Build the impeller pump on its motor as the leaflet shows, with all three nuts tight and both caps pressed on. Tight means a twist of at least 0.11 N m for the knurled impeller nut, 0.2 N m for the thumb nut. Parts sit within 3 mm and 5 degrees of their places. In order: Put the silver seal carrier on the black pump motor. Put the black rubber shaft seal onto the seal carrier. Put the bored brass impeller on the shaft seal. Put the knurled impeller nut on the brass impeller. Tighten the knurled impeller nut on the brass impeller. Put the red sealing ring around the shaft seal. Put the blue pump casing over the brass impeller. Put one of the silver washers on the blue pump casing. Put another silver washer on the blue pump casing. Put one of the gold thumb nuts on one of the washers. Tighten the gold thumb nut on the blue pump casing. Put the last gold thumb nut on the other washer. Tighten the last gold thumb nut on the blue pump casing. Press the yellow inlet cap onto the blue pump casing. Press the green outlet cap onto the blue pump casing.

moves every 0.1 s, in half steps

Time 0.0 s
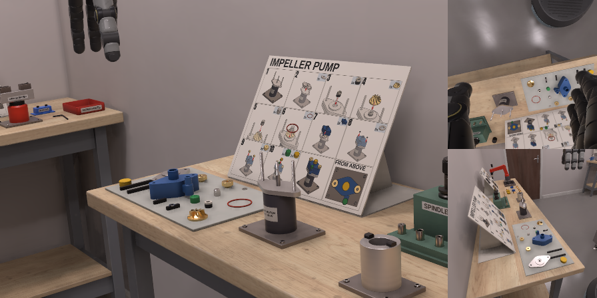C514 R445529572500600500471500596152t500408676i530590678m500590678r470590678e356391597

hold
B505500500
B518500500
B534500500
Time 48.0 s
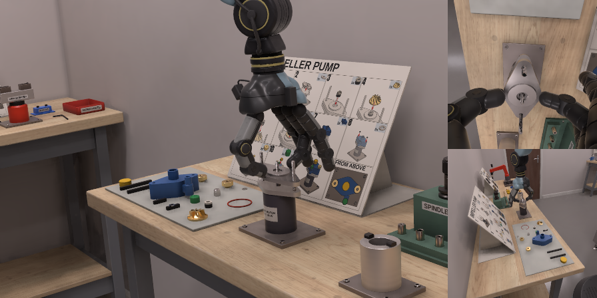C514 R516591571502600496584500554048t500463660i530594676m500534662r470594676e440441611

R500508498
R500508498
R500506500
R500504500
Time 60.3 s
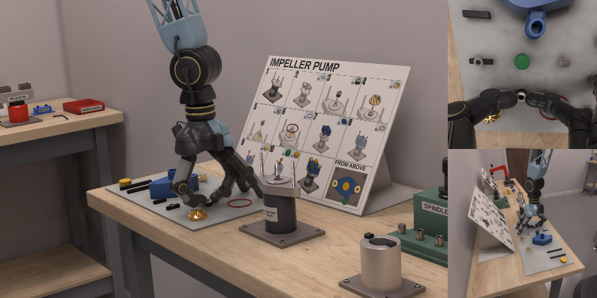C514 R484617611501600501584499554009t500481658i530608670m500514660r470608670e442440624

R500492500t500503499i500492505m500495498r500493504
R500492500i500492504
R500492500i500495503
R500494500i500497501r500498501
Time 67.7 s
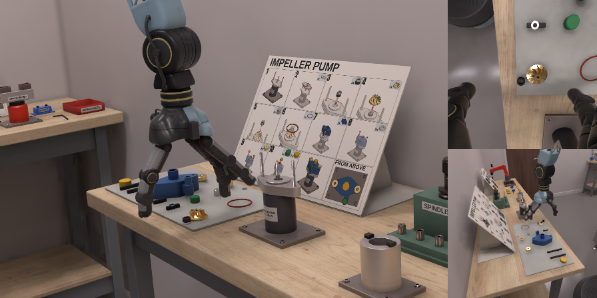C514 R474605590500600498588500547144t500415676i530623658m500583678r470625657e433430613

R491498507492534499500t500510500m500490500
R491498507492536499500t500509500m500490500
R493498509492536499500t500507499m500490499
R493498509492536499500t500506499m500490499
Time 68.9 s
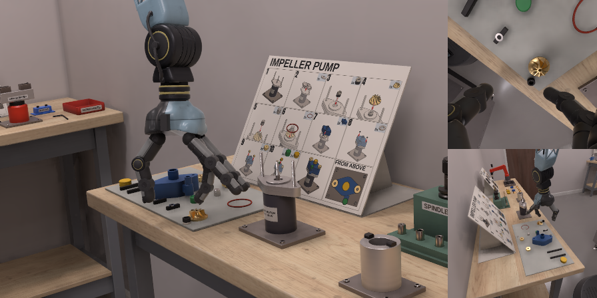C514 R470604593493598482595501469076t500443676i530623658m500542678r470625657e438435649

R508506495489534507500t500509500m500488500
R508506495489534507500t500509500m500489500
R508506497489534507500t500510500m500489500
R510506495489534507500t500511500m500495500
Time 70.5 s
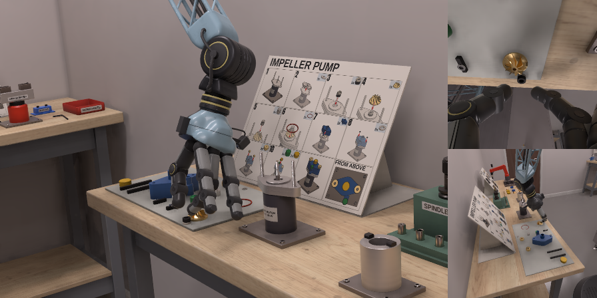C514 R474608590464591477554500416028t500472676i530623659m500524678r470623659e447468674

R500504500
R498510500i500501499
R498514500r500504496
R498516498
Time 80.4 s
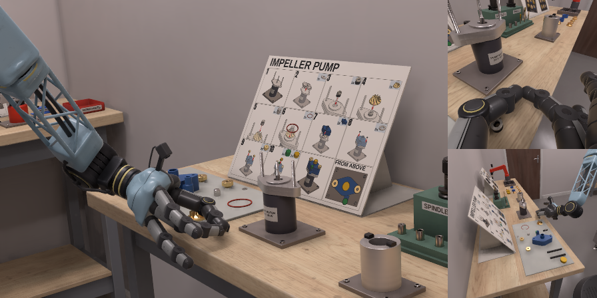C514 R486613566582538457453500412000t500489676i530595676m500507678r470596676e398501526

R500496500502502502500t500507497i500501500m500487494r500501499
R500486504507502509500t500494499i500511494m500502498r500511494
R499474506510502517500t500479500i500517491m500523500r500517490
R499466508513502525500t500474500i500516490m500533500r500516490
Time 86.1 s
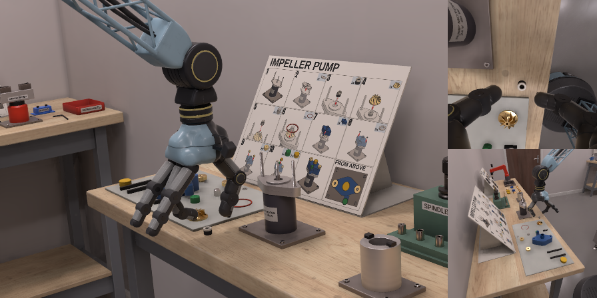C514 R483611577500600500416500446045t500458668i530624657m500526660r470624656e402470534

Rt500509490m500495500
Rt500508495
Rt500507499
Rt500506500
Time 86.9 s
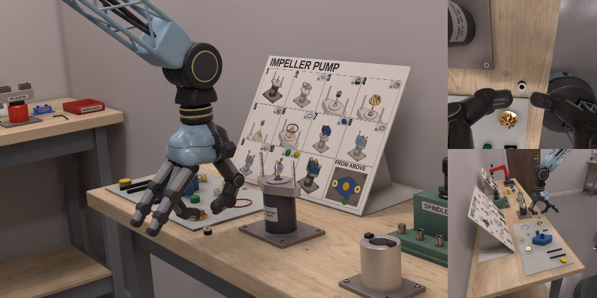C514 R483611577500600500416500446023t500475658i530624657m500521660r470624656e402471534

R500510498t500503498i500497503m500493497r500498502
R500512498t500501500i500501500m500500501r500500501
R500512500t500502500i500499500m500498499r500499501
R500512500t500501501i500501499m500503501r500504496
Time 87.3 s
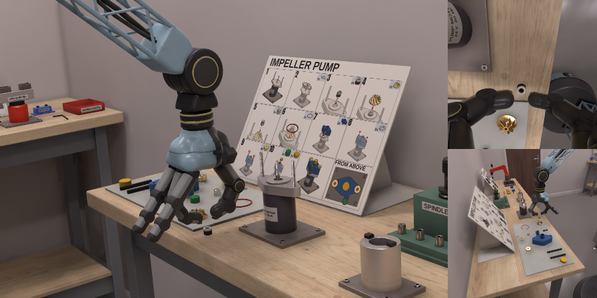C514 R483614577500600500416500446019t500476657i530623658m500518659r470622659e403472534

R500514500i500502498r500503497
R498514500i500505496
R498510500r500503497
R500504500i500502498
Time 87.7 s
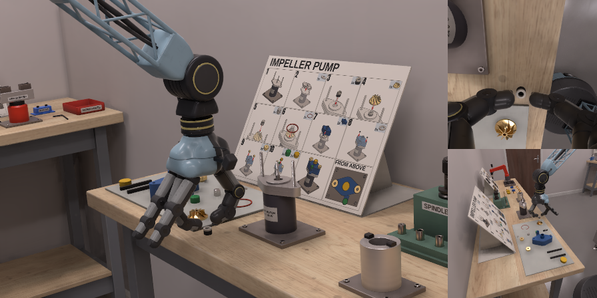C514 R482617576500600500416500446020t500477658i530624657m500520660r470622659e404474534

hold
hold
R502502502
R502504504
hold
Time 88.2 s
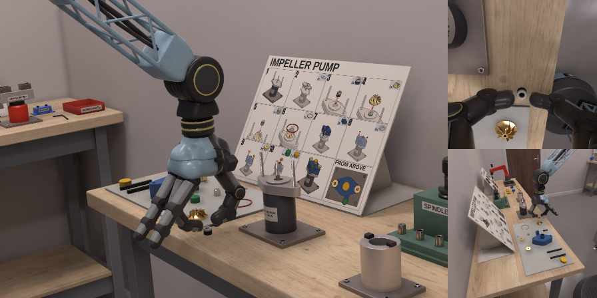C514 R483617577500600500416500446020t500477658i530625657m500520660r470622659e404474534

hold
R500500500
hold
Rt500502500m500499500r500502498
Rt500505500m500496500
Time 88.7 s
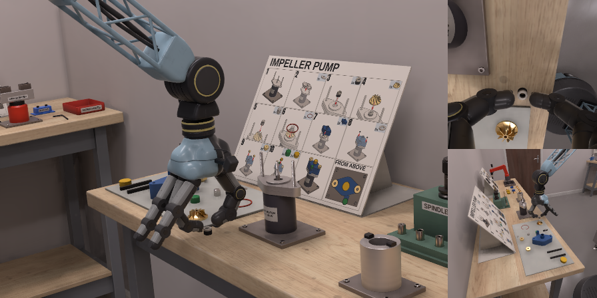C514 R483618577500600500416500446019t500477658i530625657m500520660r470622659e404475534

Rt500505500
Rt500504500m500496500r500503497
Rt500504500m500496500
Rm500496500
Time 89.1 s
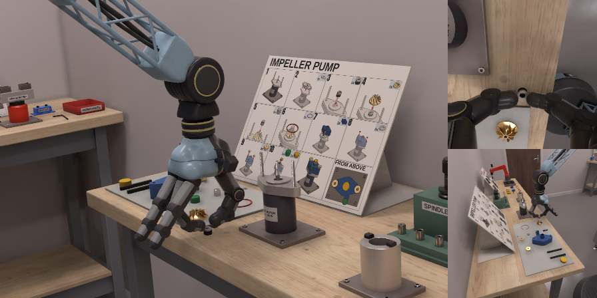C514 R483617577500600500416500446009t500482658i530625657m500515660r470621660e404475534

Rt500504500m500496500
Rt500499500m500500501
Rt500501498i500498502m500496498r500503497
Rt500503497i500493506m500493496r500499501
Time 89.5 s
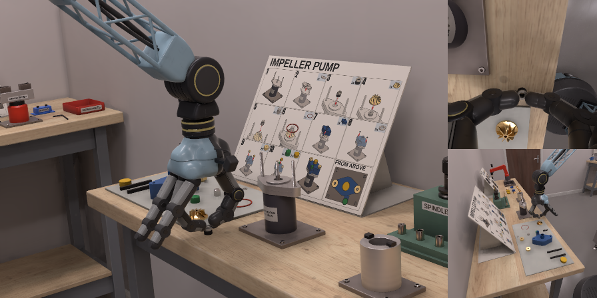C514 R483617577500600500416500446007t500483658i530625657m500514660r470621661e404475534

Rt500506497m500490495r500495504
Ri500492506r500493506
Ri500492506r500492506
Ri500492506r500493505
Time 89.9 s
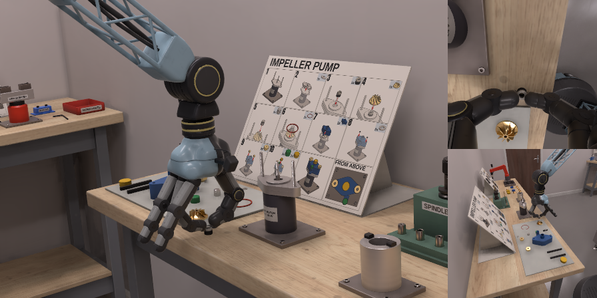C514 R483617577500600500416500446007t500483658i530615665m500513660r470613667e404475534

Ri500492505
Ri500492505r500499501
R500498500i500492505
R500496500i500492505
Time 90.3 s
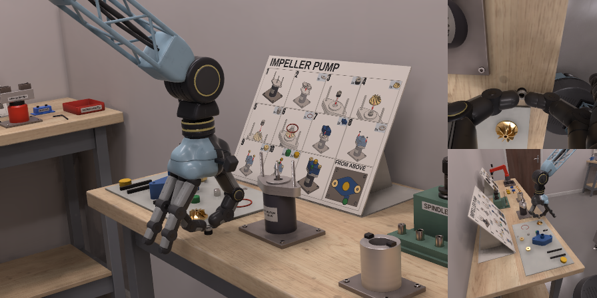C514 R483617577500600500416500446007t500483658i530605671m500513660r470607671e404475534

R500492500
R498490502
R498490502
R500490500
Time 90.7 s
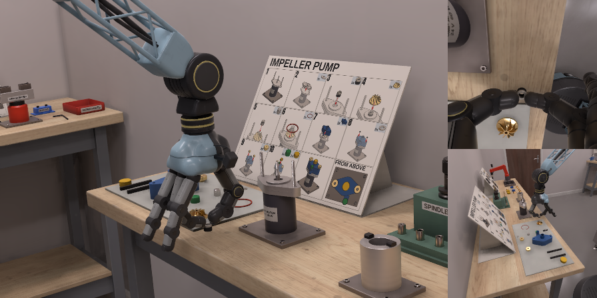C514 R483616577500600500416500446007t500483658i530600675m500513660r470608670e404473534

R502490500
R500492500
R498494500
R498494500
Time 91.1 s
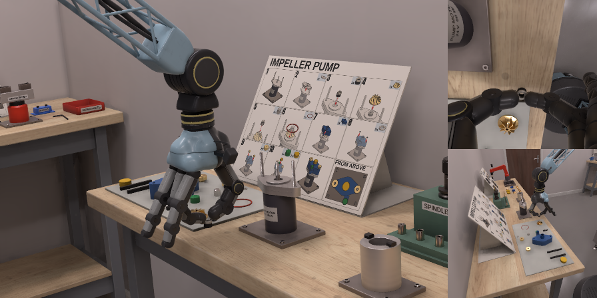C514 R483614577500600500416500447007t500483658i530600675m500513660r470608670e403472534

R500496500
hold
hold
R502488498
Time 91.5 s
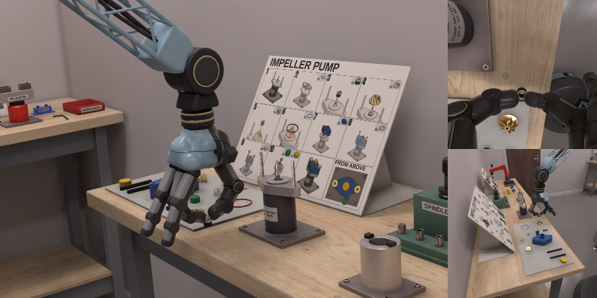C514 R483613577500600500416500447007t500483658i530600675m500513660r470608670e403472534

R502472498
R504456498
R504448500e484474500
R506446497
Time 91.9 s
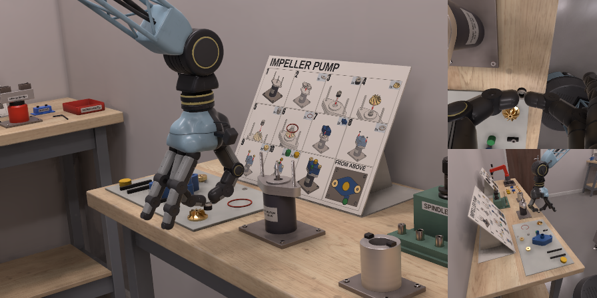C514 R484604577500600500416500446007t500483658i530600675m500513660r470608670e401467535

R506446495
R506444497
R506446495
R509448493
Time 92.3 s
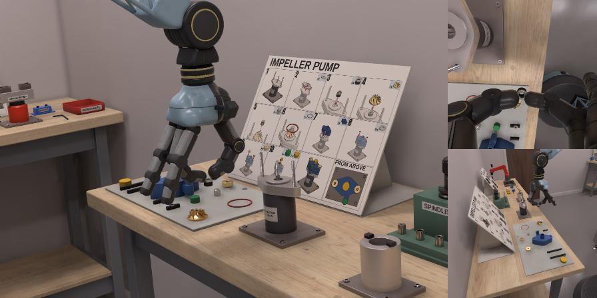C514 R485592576500600500416500446007t500483658i530600675m500513660r470608670e397460535

R515452492
R525456493
R531462491
R537466488
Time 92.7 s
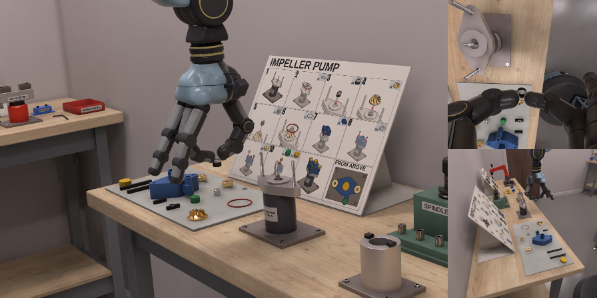C514 R491584574500600500416500447007t500483658i530600675m500513660r470608670e397457536

R539470488
R543476490
R547486489
R550494493
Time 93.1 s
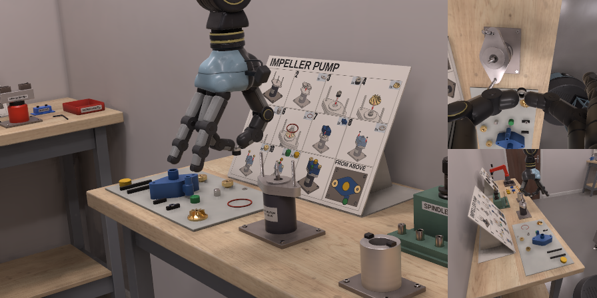C514 R500579571500600500416500447007t500483658i530600675m500513660r470608670e401458538

R552498495
R554500495
R554502495
R548508497
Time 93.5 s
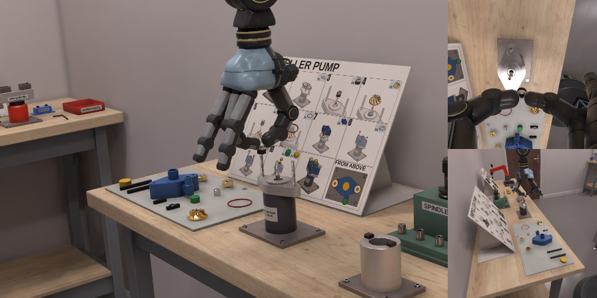C514 R511579570500600501416500446007t500483658i530600675m500513660r470608670e408463542

R542512500
R528518503
R514518503
R504510502
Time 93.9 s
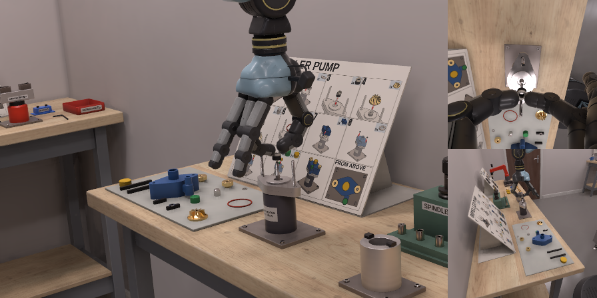C514 R516583571500600500416500446007t500483658i530600675m500513660r470608670e413468544

hold
hold
R500502500
R500506500
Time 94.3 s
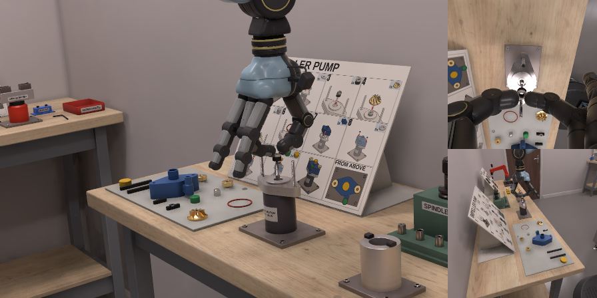C514 R516583571500600500416500446007t500483658i530600675m500513660r470608670e413468544

R500508500
R500508500e499510494
R500508500
R500510500
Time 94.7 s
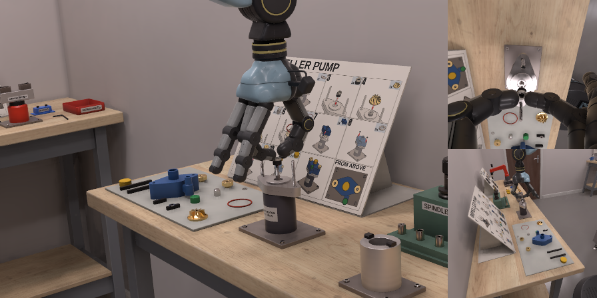C514 R516585570500600500416500447007t500483658i530600675m500513660r470608670e414469543

R500510502
R500510502
R500510500
R500510500
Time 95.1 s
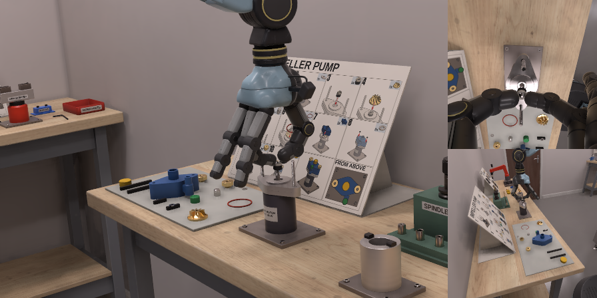C514 R516588571500600500416500446007t500483658i530600675m500513660r470608670e414471543

R500510500t500507496i500499500
R500510500
R500508500
Ri500497501
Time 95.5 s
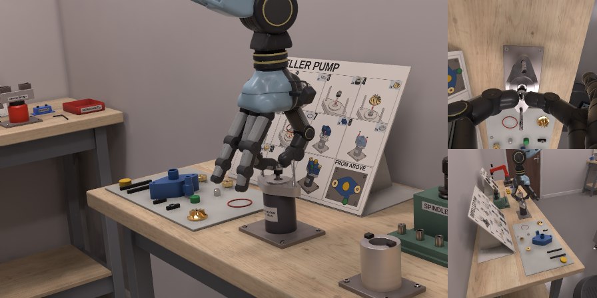C514 R517589571500600500416500446007t500483658i530598675m500513660r470608670e415472543

R500502500
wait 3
R498500500
R498502500
R498506500
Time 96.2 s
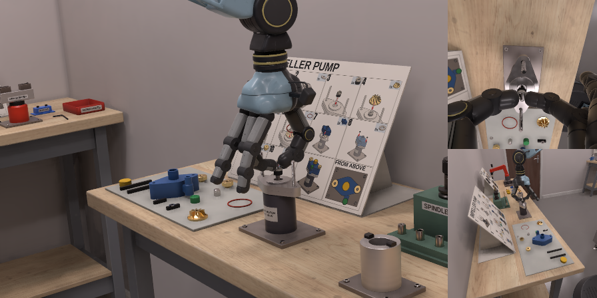C514 R516590571500600500416500446007t500483658i530596676m500513660r470608670e415472543

R500508500
R500506500
R500506500
R500506500
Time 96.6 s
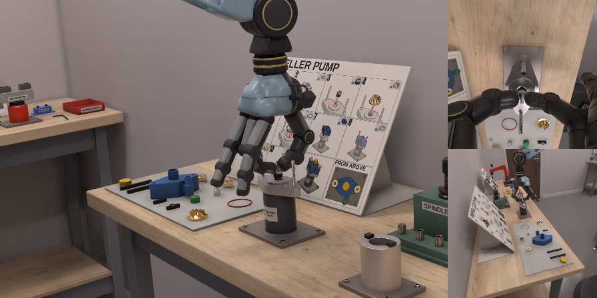C514 R516591571500600500416500446007t500483658i530596676m500513660r470608670e415473543

R500508500
R500506500
R498506500
R498504500
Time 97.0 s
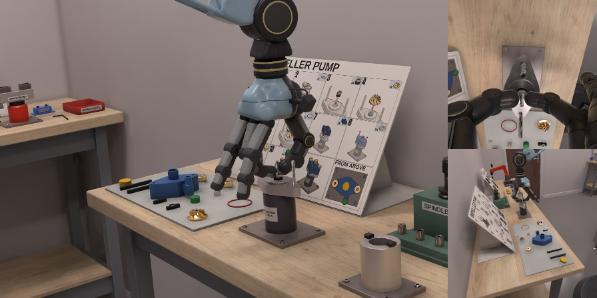C514 R516593571500600500416500446007t500483658i530596676m500513660r470608670e415474543

R498504500
hold
hold
R500506500
hold
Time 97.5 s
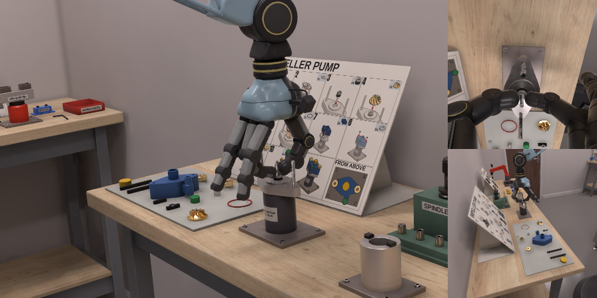C514 R516593571500600500416500446007t500483658i530596676m500514660r470608670e415474543

R500506498
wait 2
R500504498t500503498m500495498
R500502498t500501500m500499500
Rt500499500m500501500
hold
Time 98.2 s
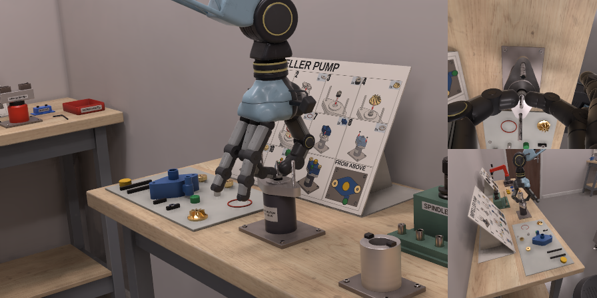C514 R516593570500600500416500446007t500483658i530596676m500514660r470608670e415474543

Rt500498500m500502500
Rt500498500m500502500
Rt500495500i500508496m500506500r500505497
R500498500t500499500i500517491m500502500r500509494
R500490502t500497500i500517490m500504500r500511491
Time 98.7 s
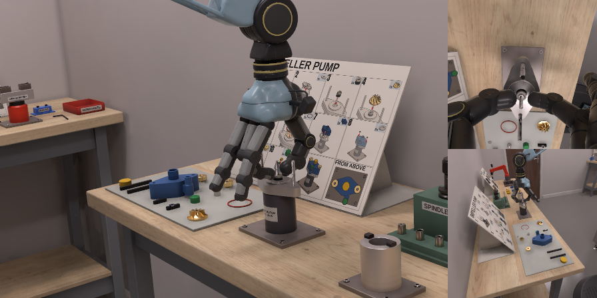C514 R516593570500600500416500446015t500479658i530604672m500518660r470612667e415474543

R500480502t500494500i500516489m500506500r500510492
R500470500t500491500i500513490m500509500r500509493
R500464500t500489501i500510492m500510500
R500462500t500488502m500510500r500502498
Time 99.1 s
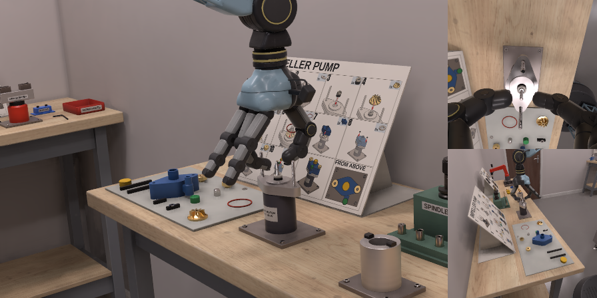C514 R516588570500600500416500447031t500472658i530622660m500526660r470623659e414471543

R500464502r500502498
R500470502t500495500i500502498r500503497
R500480502i500501499
Rt500500499
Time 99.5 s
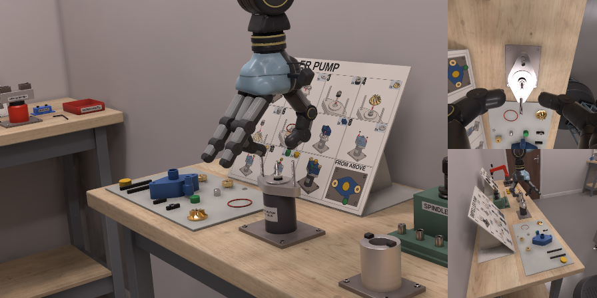C514 R516581571500600500415500447045t500464659i530624657m500533660r470622660e413467544

Rt500500499r500504496
hold
hold
R483498510
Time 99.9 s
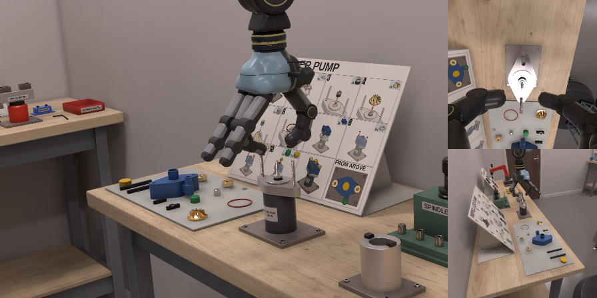C514 R516581571500600500416500447045t500464658i530624657m500533660r470622659e413467544

R464498522
R445498534
R436502541
R434508543
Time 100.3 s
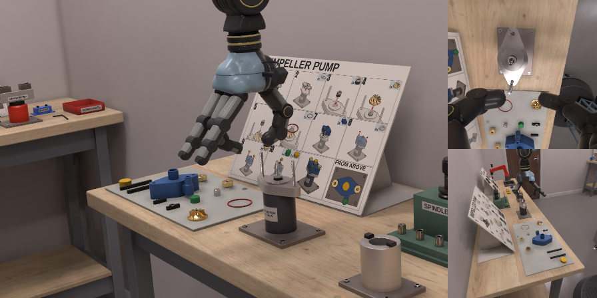C514 R505582578501600500416500447045t500464658i530624657m500533660r470622659e408461542

R436514543
R440526540
R444536540e491500493
R446542540
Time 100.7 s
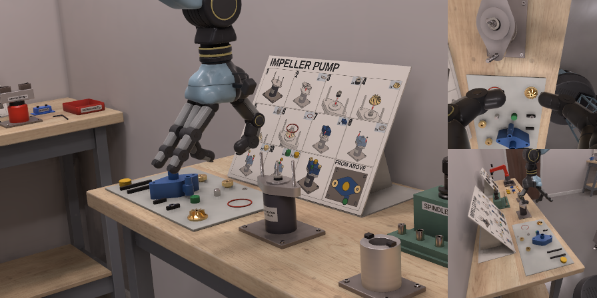C514 R492588586501600500416500446045t500464658i530624657m500533660r470622659e404458541

R445546538
R447548535
R451550535
R461558528
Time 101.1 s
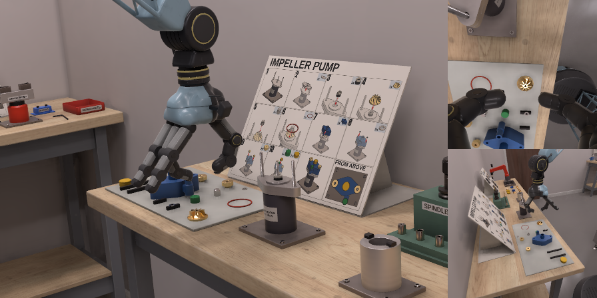C514 R481598594500600500415500447045t500464658i530624657m500533660r470622659e405459541

R470564521
R481554512
R489536507e510524497
R494516505
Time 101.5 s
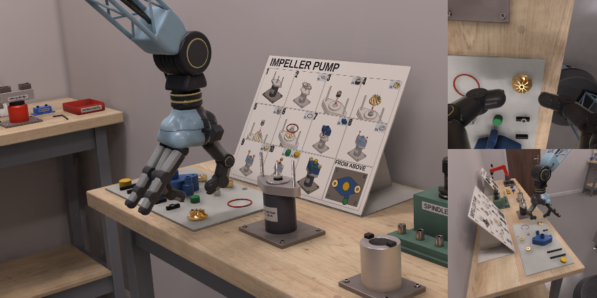C514 R478608596500600500415500447045t500464658i530624657m500533660r470622659e408464541

hold
hold
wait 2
R500506500t500502500m500498500r500503497
R500512500t500501500i500499501m500496498r500502498
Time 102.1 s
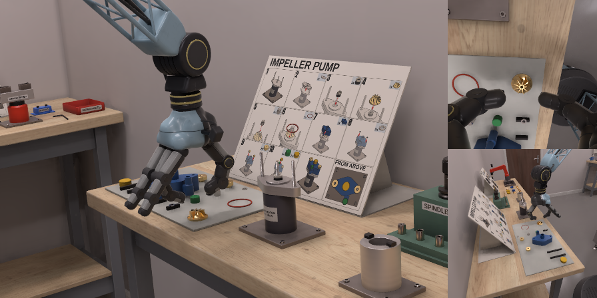C514 R478609596500600500416500446045t500464658i530624657m500533660r470622659e409465541

R500520502t500499500i500501500m500499500r500503497
R500522502t500502500m500498500r500503497
R498524500t500501500m500501501r500505496
R498522500
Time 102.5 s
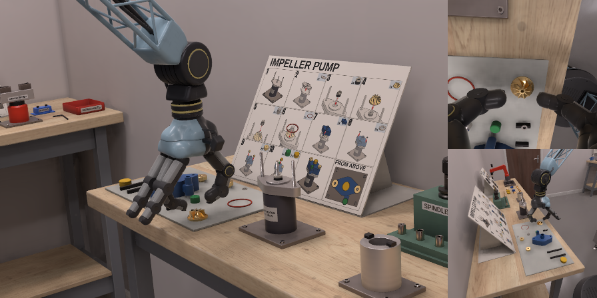C514 R478613596500600500416500446041t500466658i530624657m500531660r470622660e410468541

R500522502m500501500r500503497
R500520502
R500516500
R500510500
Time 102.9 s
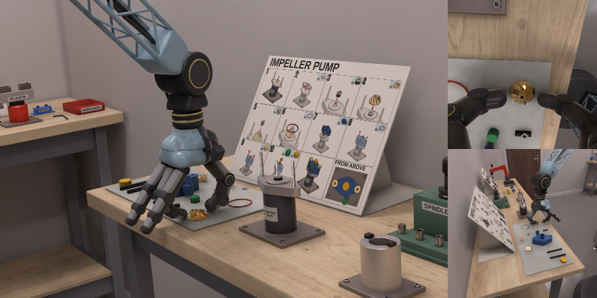C514 R477617597500600500416500447042t500466658i530624658m500531660r470624657e412471541

R500506500
R500502500
hold
hold
Rt500505500m500496500
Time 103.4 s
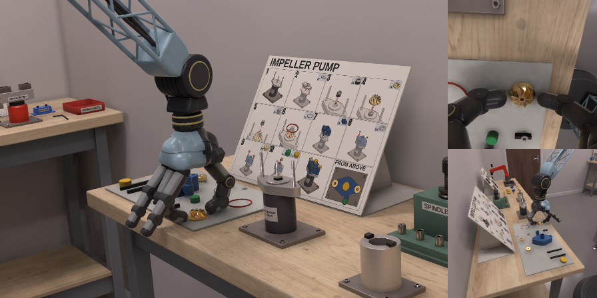C514 R478618597500600500416500446042t500466658i530624658m500531660r470625657e412471541

Rt500506500m500495500
Rm500495500
Rt500504500m500495500
Rt500503500m500495500
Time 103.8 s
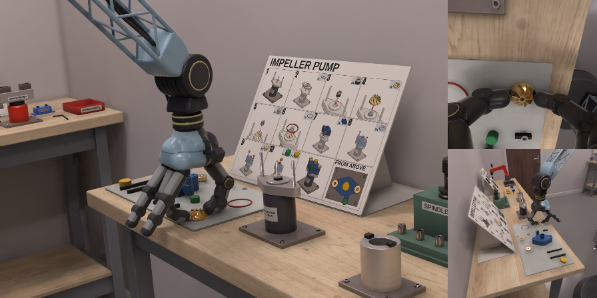C514 R478618597500600500416500446032t500471658i530624658m500526660r470625657e412471541

Rt500499499m500498499
Rt500502498i500498502m500494497r500495504
Rt500503497i500494505m500493496r500493506
Ri500491507r500492506
